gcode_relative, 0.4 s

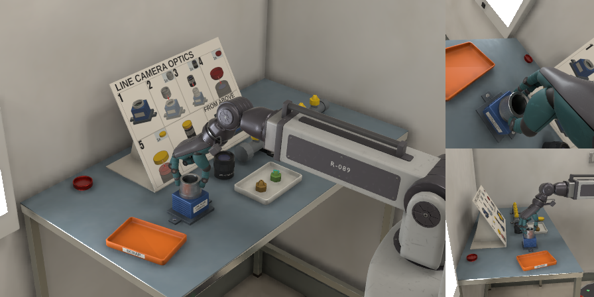R 649 -8 91, 0 1 -100, 99 16 0, 42, tips 11 15 122, 25 72 123, 7 73 123, -8 29 64, -17 31 57. Camera -175 1270 1079, 43 -75 -51, -87 -50 1

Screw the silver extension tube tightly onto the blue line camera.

G91 G1 X-0.4 Y-2.2 Z-0.1 A-0.3 B-0.2 C-15.4 S27.2
M100 (thumb) 1.9 1.0 0.0
M100 (index) -0.6 -1.3 0.1
